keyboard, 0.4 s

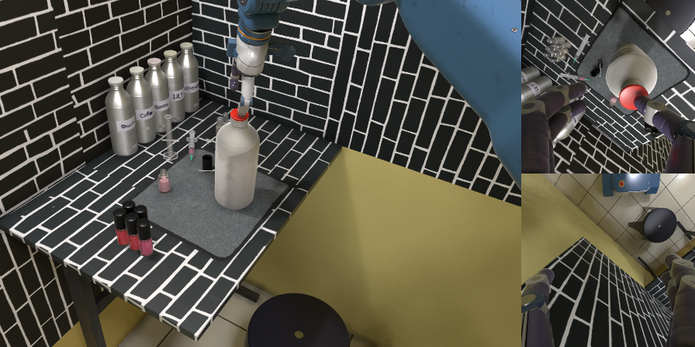R 598 260 779, 0 100 0, -96 0 -28, 126, tips 0 -75 146, 12 74 147, -12 74 147. L -11 424 808, -12 96 27, 9 28 -96, 56, tips 0 39 143, 12 -34 147, -12 -34 147. Camera 703, 4 61 80, 100 -7 0

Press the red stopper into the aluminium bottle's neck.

R> d1 s1 L> d9 s16 k6 e13 j2 z15 thumb 0 -3 3
